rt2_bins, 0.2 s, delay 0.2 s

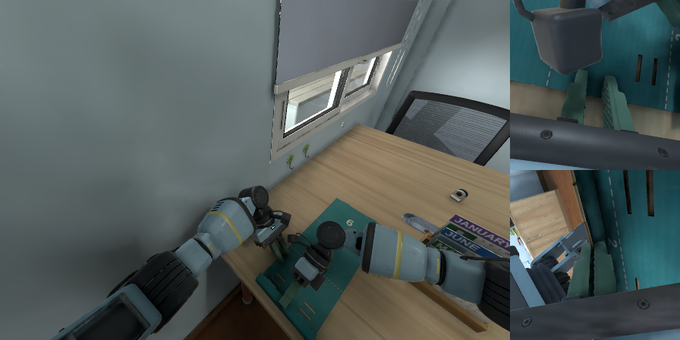R 319 -91 32, -52 62 -58, 37 -45 -81, 2. L 445 -107 18, -49 -42 -76, -65 76 0, 18. Head -3 41. Camera 173 -4 617, 75 -4 -66, -5 -100 0

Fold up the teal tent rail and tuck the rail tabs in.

0 127 130 127 128 128 128 255 128 128 128 128 128 128 214 128 128
